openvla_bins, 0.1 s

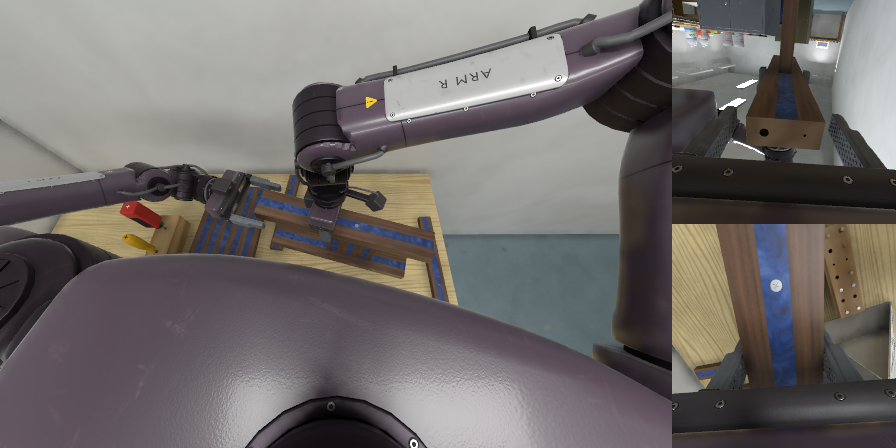R -12 -2 516, 1 43 90, -26 87 -41, 64. L -158 -44 517, 97 25 -7, 25 -87 41, 92. Base. Camera 791, 0 -43 -90

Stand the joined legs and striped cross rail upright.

128 128 128 128 128 128 125 132 129 127 128 128 128 213 128 128 128
